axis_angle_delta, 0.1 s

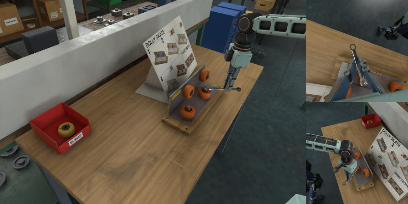R 242 -586 95, 0 0 -100, -23 97 0, 12. Camera 408 220 615, 16 -74 -65, -97 -25 5

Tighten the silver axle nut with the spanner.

position: -0.5 -0.2 0.0; rotation: -0.03 -0.07 1.00 0.2; gripper: 0.0
